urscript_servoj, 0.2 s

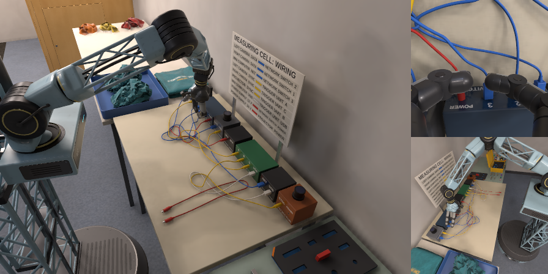R joints 1 65 49 91 -51 51 -34, 671 388 77, -8 8 -99, -15 98 9, 13, tips 0 -20 158, 30 122 159, 0 16 160, -30 122 159. Torso joints 607. Base. Camera 413 -843 909, 19 76 -62, 97 -23 1
servoj([0.0229, 1.1359, 0.8564, 1.5868, -0.8988, 0.8870, -0.5957])
rq_move(233)
set_thumb([0.000, -0.020, 0.158])
set_index([0.030, 0.122, 0.159])
set_middle([0.000, 0.016, 0.160])
set_ring([-0.030, 0.122, 0.159])
set_torso([0.607])
set_base([0.000, 0.000, 0.0000])

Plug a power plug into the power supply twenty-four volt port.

servoj([0.0730, 1.0311, 0.7937, 1.7416, -0.8794, 0.7609, -0.2916])
rq_move(220)
set_thumb([0.000, -0.025, 0.158])
set_index([0.030, 0.125, 0.156])
set_middle([0.000, 0.022, 0.160])
set_ring([-0.030, 0.124, 0.158])
set_base([0.000, 0.000, 0.0005])
